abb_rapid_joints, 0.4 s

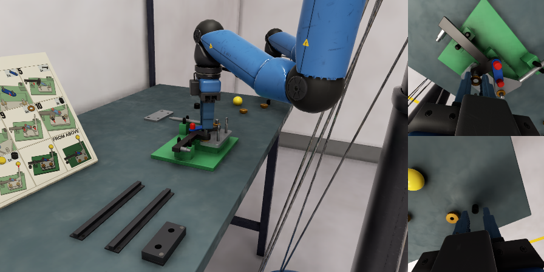R joints 51 8 89 0 -98 -36, 337 -534 52, 0 0 -100, -26 -97 0, 30. L joints -30 -4 111 0 -107 64, 365 54 93, 0 0 -100, 57 -82 0, 21. Torso joints 819. Base. Camera 36 795 379, 38 -85 -37, -91 -42 3
T_ROB_R: MoveAbsJ [51.1,8.5,89.2,0.1,-97.7,-36.2], vmax, fine, tool0;
T_ROB_R: g_MoveTo 29.5;
T_ROB_L: MoveAbsJ [-29.7,-3.8,111.0,-0.1,-107.1,64.3], vmax, fine, tool0;
T_ROB_L: g_MoveTo 21.2;
Set_torso [818.6];
Set_base [0.0,0.0,0.0];

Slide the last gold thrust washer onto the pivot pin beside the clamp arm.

T_ROB_L: MoveAbsJ [-29.6,-3.7,109.1,-0.1,-105.4,64.2], vmax, fine, tool0;
T_ROB_L: g_MoveTo 18.4;
Set_base [-0.1,0.0,0.0];
